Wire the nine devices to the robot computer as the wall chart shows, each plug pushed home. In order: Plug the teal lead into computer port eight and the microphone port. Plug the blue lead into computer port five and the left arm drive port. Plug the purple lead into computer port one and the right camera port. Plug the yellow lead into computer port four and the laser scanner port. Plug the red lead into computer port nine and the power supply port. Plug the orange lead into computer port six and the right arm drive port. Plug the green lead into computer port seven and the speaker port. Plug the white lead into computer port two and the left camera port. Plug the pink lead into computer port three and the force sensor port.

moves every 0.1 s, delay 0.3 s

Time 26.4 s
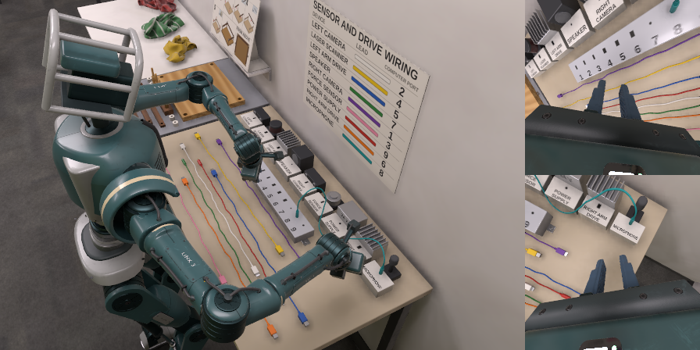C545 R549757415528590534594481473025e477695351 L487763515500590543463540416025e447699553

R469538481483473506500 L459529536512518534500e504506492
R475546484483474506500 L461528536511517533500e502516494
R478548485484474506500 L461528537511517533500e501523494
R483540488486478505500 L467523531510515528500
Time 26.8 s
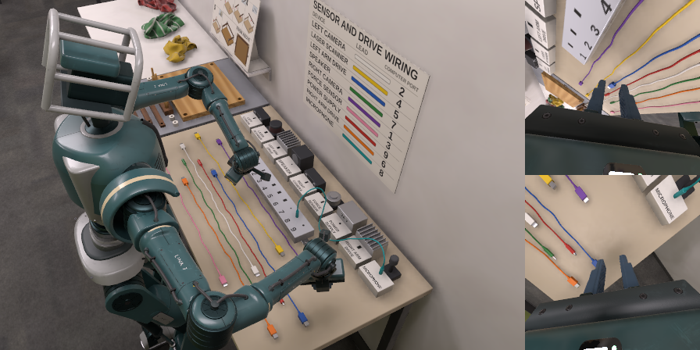C545 R534769407510598517598488514025e474695348 L469776530473574561427526437025e448697551

R487532490489483504500 L474519524508512522500
R492518494493490502500 L485511514505507513500
R497507497497496501500 L494504506502503505500
R499501500 L499500501
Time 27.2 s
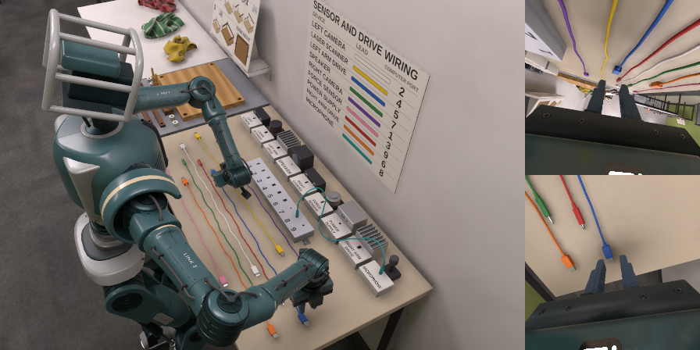C545 R528784403501600502591498541025e479698352 L458784541463555575412504453025e448706549

hold
R500500500
R502504498 L498503504
R503510495 L495506511
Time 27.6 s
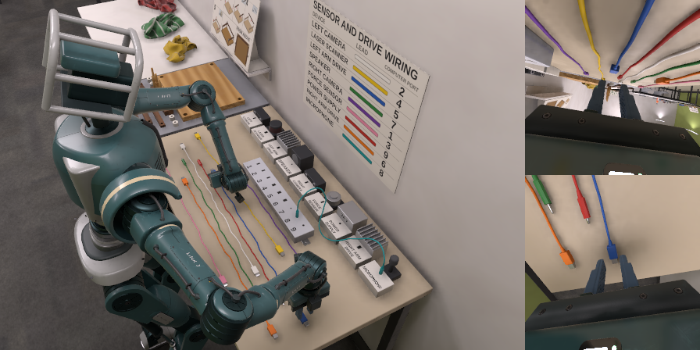C545 R527786402500600499590500544025e480699353 L456785543463552577410501456025e448707549

R503515494501500500500 L492511517499499500500
R503517495 L490515519
R502516497 L492516514499500500500
R501515499 L495515508
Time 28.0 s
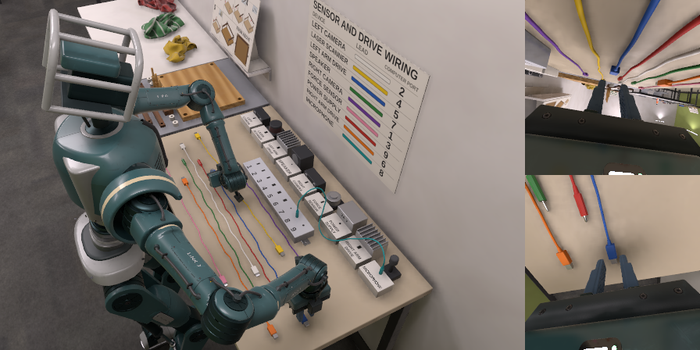C545 R529790400500600500590500544025e481700354 L454788548462553576411500455025e446708552

R500511500 L499513503
R500509500 L499510502
R500505500 L500505501
hold
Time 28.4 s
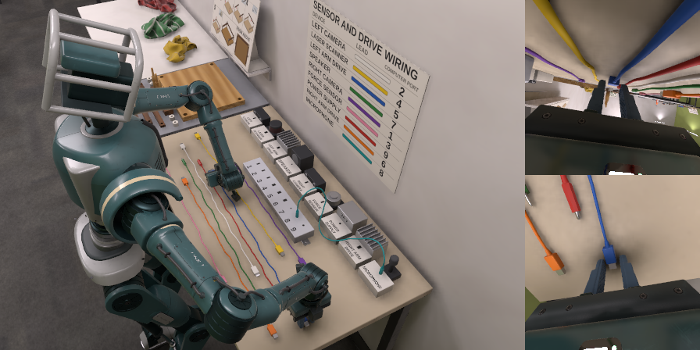C545 R529796400500600500590500544025e482702355 L452794551462553576411500455025e444711553

R500504499500501501475 L500503501500500500475
hold
hold
R497504498
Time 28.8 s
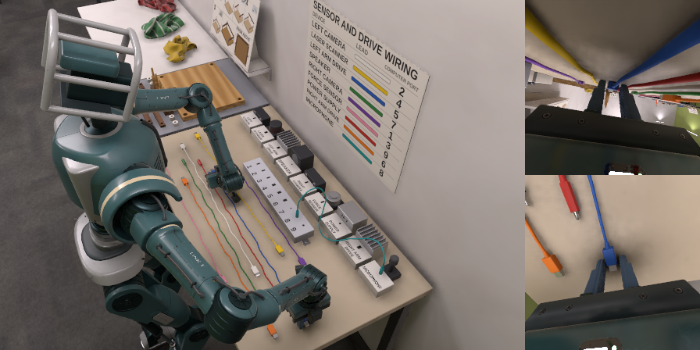C545 R530796400501600501590498544017e482702355 L452794551462553576411500455022e444712553

hold
hold
R498492500 L501492500
R500479502499500502500 L503480498498500499500e501481506
R505460509503500502500 L508462498495500498500e499467513
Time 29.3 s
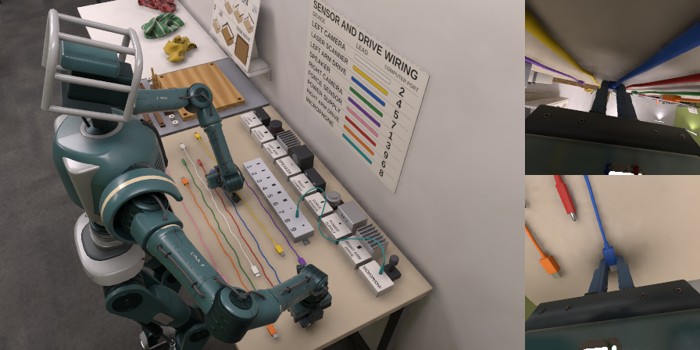C545 R530796400501600501590498544016e482702355 L452794551462553576411500455016e444712553

R506449513506500503500 L512451498491500496500e494457520
R510442518509500505500 L518444500487499494500e487451527
R513441521511499506500 L523441501484499492500e480449527
R518442524512499506500e509491507 L528442502483500492500e476454525
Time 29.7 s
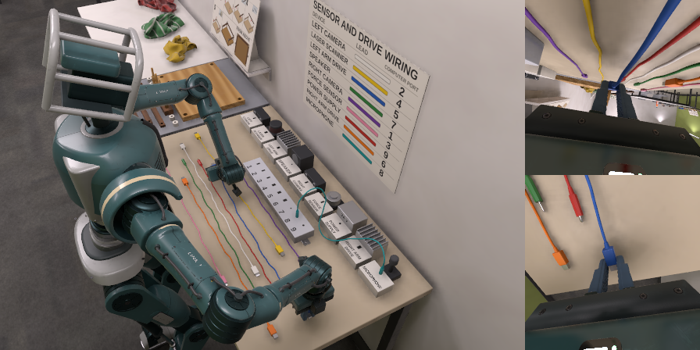C545 R531782403498600504590500543016e480698353 L455781550464559572410500456016e443700558

R521445525512500506500 L531446503482500492500
R530449529512500507500 L539451508482500491500
R536458533512500507500 L546460512483500491500
R544466536512500506500 L554469516484500492500
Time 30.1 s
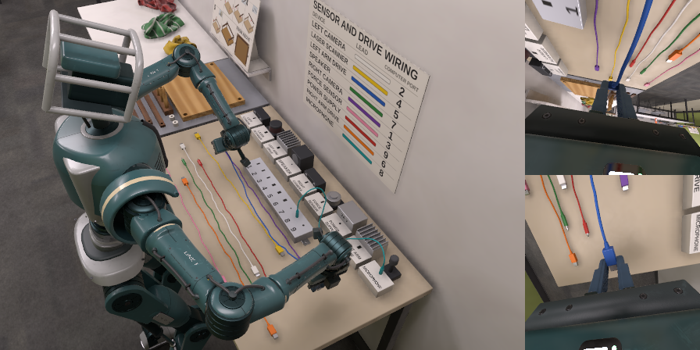C545 R538757412490597521590500544016e483695355 L466757551472579555411500455016e434681569

R546474537511500505500 L557477518484500492500
R541483540511500505500 L555486513483500492500e509503493
R535489541511500505500 L552492506483500491500
R524497546513500506500 L549502492480500489500
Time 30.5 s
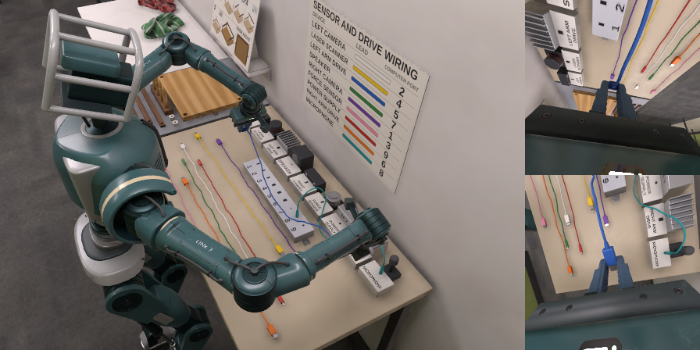C545 R554742426481591537589501545016e497694372 L487742557482592534411499455016e431677571

R510506555517501508500 L545515472474500487500
R495514561519501509500 L535526453471500485500
R483519560519500509500e502524519 L524532441471500485500e498533504
R478519554517500509500e499523510 L514536438472500486500e493535507
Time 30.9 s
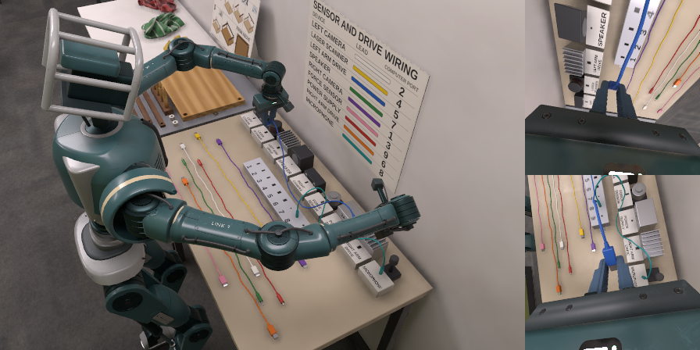C545 R564740446472580553589501545016e507697396 L507742554497600504411499455016e436683567

R479516544515500508500 L505539440475500487500
R483513535512500506500 L498545448479500490500
R489510525509500504500 L493549460484500493500
R493506517506500503500 L493547474490500496500
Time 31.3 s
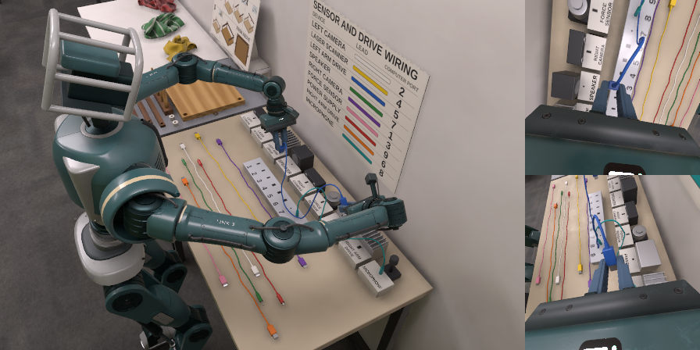C545 R555747470462558572589501546016e507706402 L515758527519591463410501456016e434697570

R495504511504500502500 L496538487495500498500e497523496
R497502507502500501500 L499523495498500499500e500511496
L499512498
hold
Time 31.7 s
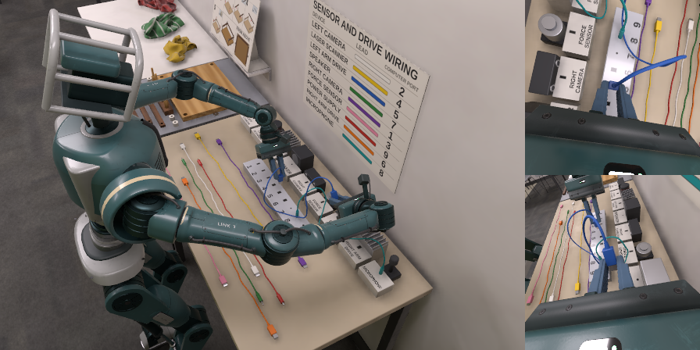C545 R553750477460551576589501546016e506711405 L513774519523585453410500456016e431711570

hold
hold
hold
hold
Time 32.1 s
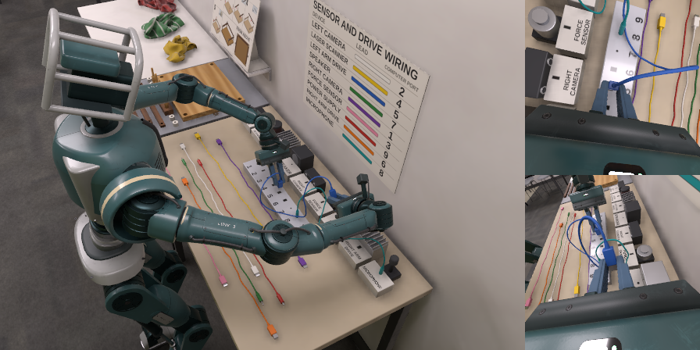C545 R552750478460550576589501546016e506711405 L513777518524585452410500456016e431713569

hold
hold
hold
L500502501501499500500
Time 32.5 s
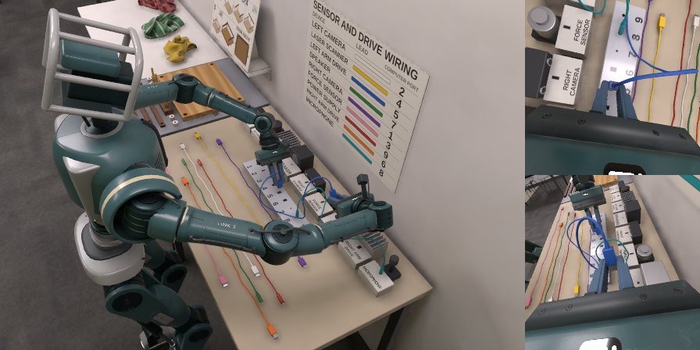C545 R552750478460551576589501546016e506711405 L513777518524585452410500456016e431713569

L500505502
L500508502
L500510502
L500509500
L500508500
L500506499
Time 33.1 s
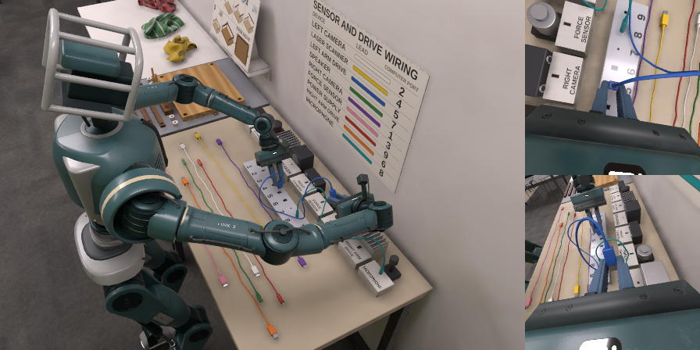C545 R552750478460551576589501546016e506711405 L513779519524585453411500455016e431714569

L501505498
L500508500
L499511503
L498516504
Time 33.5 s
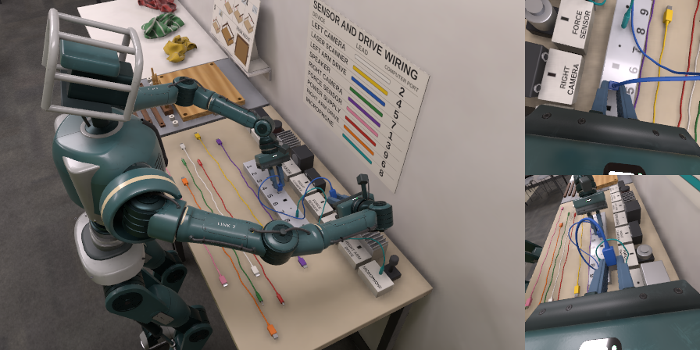C545 R552750478460551576589501546016e506711405 L513782519524585453411500455016e431715568

L498518504
L500518502
L500513500
L500509500
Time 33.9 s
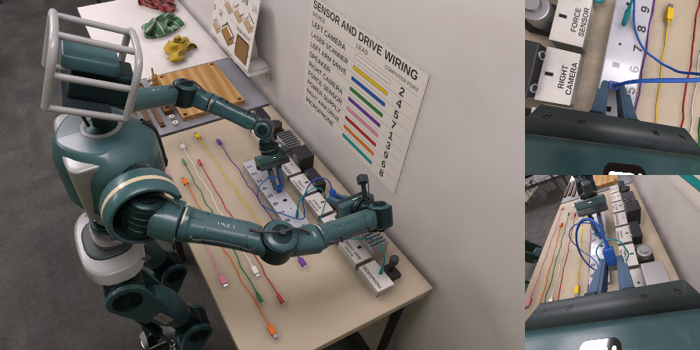C545 R552750477460551576589501546016e506711405 L513784519525584452411501455016e431718568

L500505501
L500504501
hold
hold
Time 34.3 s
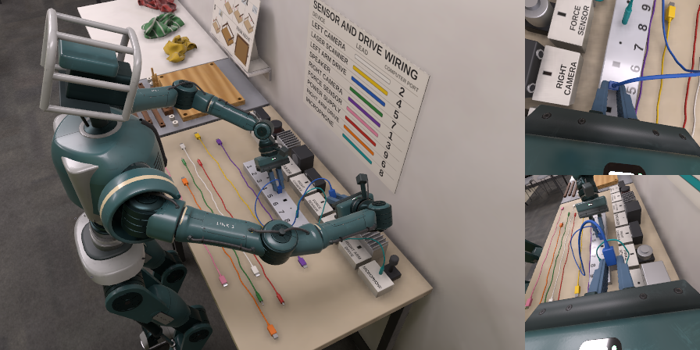C545 R552750478460551576589501546016e506711405 L513784519525584452411501455016e431717567

hold
hold
hold
hold
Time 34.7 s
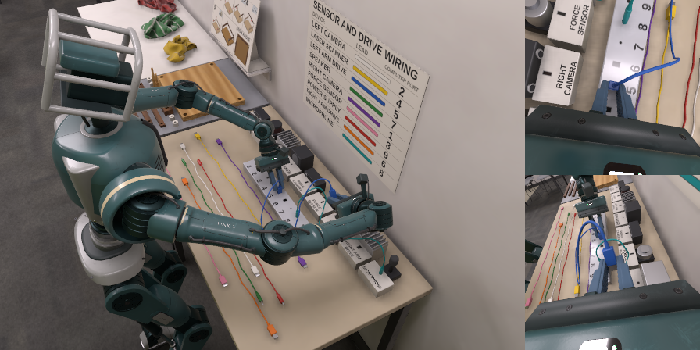C545 R552750478460551576589501546016e506711405 L513784519524585452411500455016e431717567

hold
L500500500500500500500
hold
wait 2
L501500500500500500510
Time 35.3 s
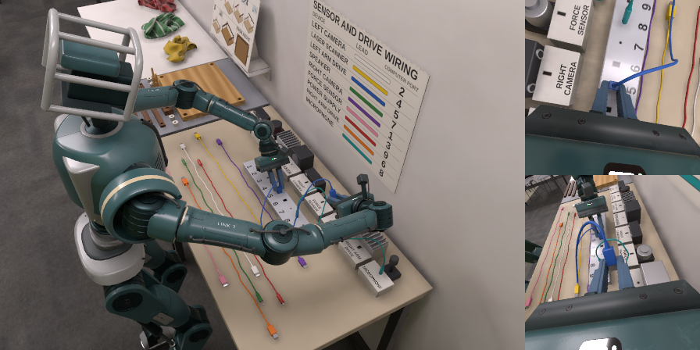C545 R552750478460551576589501546016e506711405 L513784519524584452411500455016e431717568

L500500500500500500509
hold
L500501500
R499500501 L500499502
R495501504 L497490506501500500500
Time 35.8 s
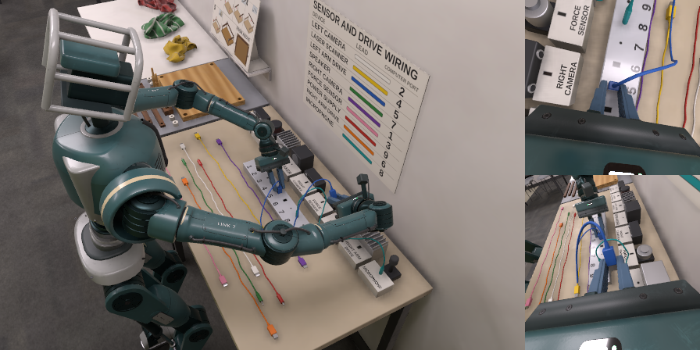C545 R552750478460551576589501546016e506711405 L513784519524584452411500455025e431717568

R489501509 L494478511
R482500515501501500500 L492464515
R478500518 L492454516500498500500
R475501519 L495449510498493501500e489473517
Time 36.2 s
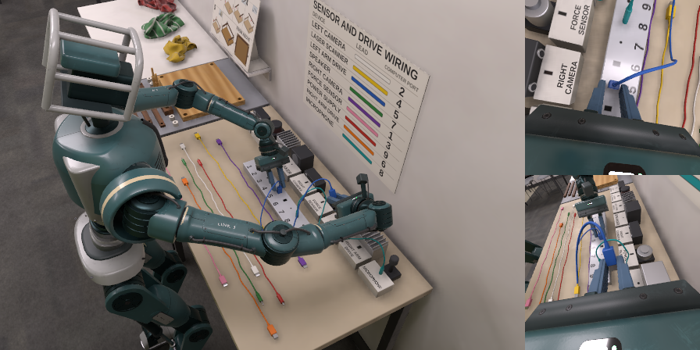C545 R551750479460551576589501546016e506712403 L512782521524585453411501455025e429715570

R475500520 L499452502495486503500e491474513
R476500520 L501464493491477504500e492481510
R477501520 L502477489489469505497
R477501521 L502485485488465505500
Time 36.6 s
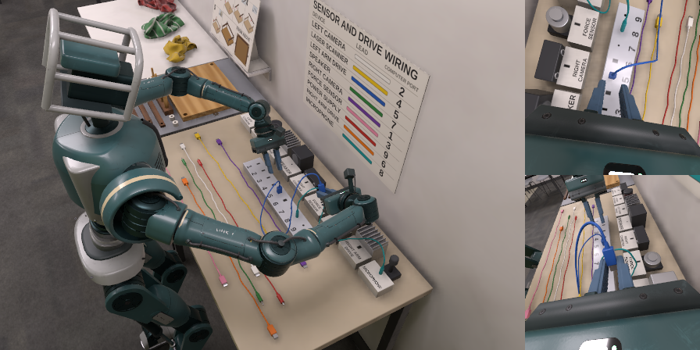C545 R540750487461550577589500545016e504714397 L510760525528584453416498446025e424705577

R479500521e500500501 L502487485488464505500
R482500521e501499504 L501488485487464505500
R484500521e501500506 L501488486487464505500
R486500522500501500500e501501508 L501489486487464505500
